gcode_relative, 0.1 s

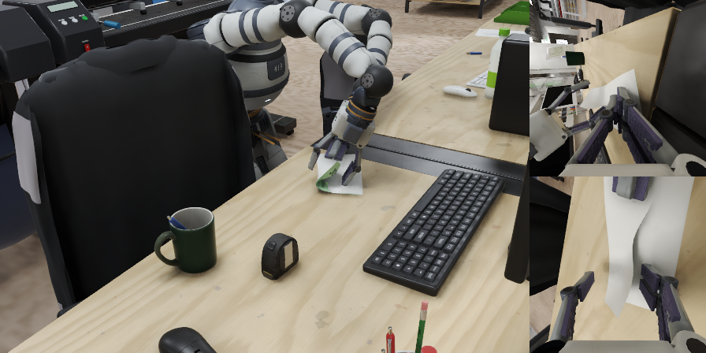R 453 -337 32, -36 -19 -91, 81 42 -41, 75. L 403 -225 18, 9 -89 -44, -6 44 -90, 0. Camera 982 -1301 594, -53 71 -46, 81 58 -4

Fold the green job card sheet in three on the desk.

G4 P0
